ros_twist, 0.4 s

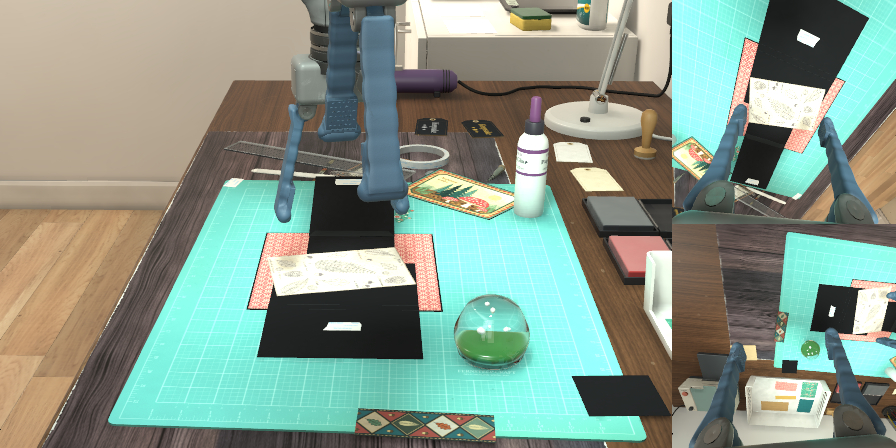R 574 -165 239, 0 0 -100, -8 100 0, 124. L 600 122 86, 0 0 -100, -100 -3 0, 113. Camera 463 -864 475, 12 92 -38, 99 -13 -1

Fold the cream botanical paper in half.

right_twist: {linear: {x: 0.000, y: 0.000, z: 0.000}, angular: {x: 0.00, y: 0.00, z: 0.00}}
right_gripper: {position: 0.124}
left_twist: {linear: {x: -0.005, y: 0.001, z: -0.098}, angular: {x: 0.00, y: 0.00, z: 0.00}}
left_gripper: {position: 0.084}
